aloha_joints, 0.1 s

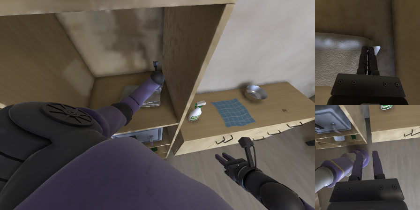R joints 49 69 -96 128 22 -34 -139, 273 -124 1300, 44 43 -79, 71 -71 0, 20. L joints 27 23 -12 72 1 -69 -141, 455 315 1289, 47 36 -80, 54 -84 -6, 2. Torso joints 836. Head 35 55. Camera 75 41 1748, 47 33 -82, 57 -82 0
[0.472, 0.404, -0.203, 1.264, 0.019, -1.201, -2.470, 0.03, 0.856, 1.208, -1.673, 2.239, 0.383, -0.596, -2.420, 0.29, 0.836, 0.609, 0.960]

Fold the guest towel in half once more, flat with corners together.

[0.469, 0.409, -0.200, 1.281, 0.022, -1.213, -2.471, 0.00, 0.856, 1.208, -1.673, 2.240, 0.382, -0.596, -2.419, 0.29, 0.836, 0.610, 0.960]
